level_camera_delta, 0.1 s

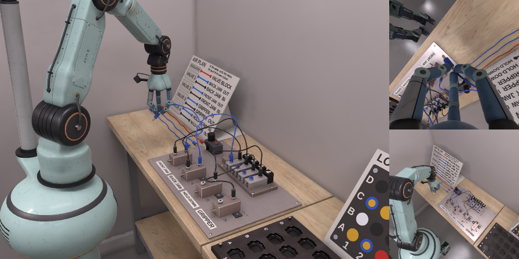R -143 579 1365, -2 100 -1, 73 3 68, 8, tips 0 -16 147, 9 5 147, -9 5 147. Camera 755, -1 44 90, 100 2 0

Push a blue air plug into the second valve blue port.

R504482492500496499497t500500500i499500500m503499499
